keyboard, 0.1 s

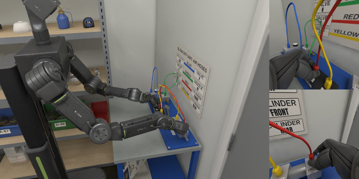R 251 692 770, 30 71 63, 90 0 -43, 4, tips 15 28 104, 14 51 105, 5 38 52, -8 36 47, -18 35 43. L 140 688 972, 68 70 -22, -31 0 -95, 3, tips 13 -29 104, 13 -51 105, 6 -38 53, -9 -36 47, -18 -35 43. Base. Camera 767, -1 50 87, 100 3 0

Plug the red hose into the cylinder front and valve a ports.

R> x4 L> x3 index 1 1 -1
